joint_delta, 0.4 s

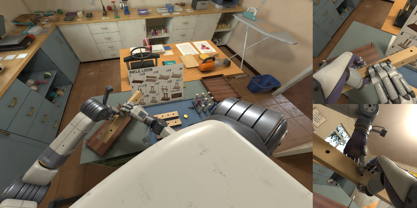R joints -22 4 -8 109 -46 22 48, 472 -91 1062, 82 38 -43, 39 18 90, 45, tips 16 16 124, 21 76 125, 4 76 125, -12 76 122, -27 88 110. L joints 46 17 -66 106 35 -88 106, 471 -63 1064, -20 -52 -83, -84 -34 42, 24, tips 16 -26 124, 21 -65 125, 4 -65 125, -12 -64 122, -28 -64 109. Torso joints 910. Base. Camera 107 -43 1609, 45 -34 -83, -61 -79 0

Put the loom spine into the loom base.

R497498501502500501499513t500490500i500510500m500509500r500509500l500507497 L500500500500499499502485t503468488i499516495m500508497r501504499l500501500 B500500500
